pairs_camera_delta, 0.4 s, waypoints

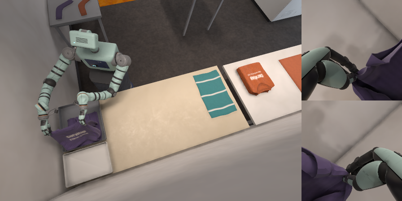R -750 244 1071, 4 78 63, 12 62 -77, 0, tips 15 38 103, 20 48 106, 5 44 104. L -509 176 1103, 1 78 63, -7 -63 78, 0, tips 11 -43 101, 19 -48 106, 1 -45 104. Base. Camera 1430, 3 -34 -94

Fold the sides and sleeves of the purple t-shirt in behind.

R: position x=+3 y=-10 z=-48 rotation rx=-2.5 ry=+0.4 rz=-0.3 thumb thumb_x=+3 thumb_y=+28 thumb_z=-18 index index_x=-4 index_y=-24 index_z=-13 middle middle_x=-1 middle_y=-9 middle_z=-5 | L: position x=+3 y=-10 z=-48 rotation rx=-2.9 ry=+0.2 rz=+0.3 thumb thumb_x=+6 thumb_y=-23 thumb_z=-15 index index_x=-3 index_y=+23 index_z=-12 middle middle_x=+4 middle_y=+8 middle_z=-5 | base forward=+0 left=+0 turn_left=+0.0
